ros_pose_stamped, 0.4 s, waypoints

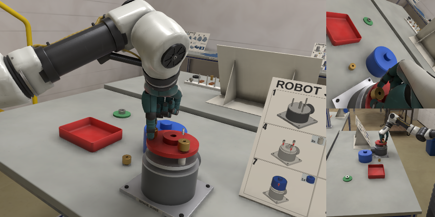R 496 -583 152, 0 -1 -100, 85 53 0, 14, tips 17 26 123, 16 66 124, 6 45 63, -10 42 57, -22 42 51. Base. Camera 79 -900 387, 77 54 -33, 60 -80 8
pose: {position: {x: 0.4958, y: -0.5834, z: 0.1519}, orientation: {x: 0.486, y: 0.874, z: -0.003, w: 0.001}}
gripper: {position: 0.0143}
thumb: {thumb_x: 0.0165, thumb_y: 0.0259, thumb_z: 0.1234}
index: {index_x: 0.0160, index_y: 0.0656, index_z: 0.1244}
middle: {middle_x: 0.0063, middle_y: 0.0447, middle_z: 0.0628}
ring: {ring_x: -0.0097, ring_y: 0.0417, ring_z: 0.0566}
little: {little_x: -0.0218, little_y: 0.0415, little_z: 0.0508}
base: {forward: 0.0000, left: 0.0000, turn_left: 0.000}

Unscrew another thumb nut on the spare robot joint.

pose: {position: {x: 0.4958, y: -0.5834, z: 0.1519}, orientation: {x: 0.728, y: 0.686, z: -0.002, w: 0.002}}
thumb: {thumb_x: 0.0166, thumb_y: 0.0259, thumb_z: 0.1241}
index: {index_x: 0.0160, index_y: 0.0657, index_z: 0.1244}
middle: {middle_x: 0.0063, middle_y: 0.0441, middle_z: 0.0633}
ring: {ring_x: -0.0097, ring_y: 0.0417, ring_z: 0.0577}
little: {little_x: -0.0210, little_y: 0.0404, little_z: 0.0518}
base: {forward: -0.0002, left: 0.0000, turn_left: -0.001}
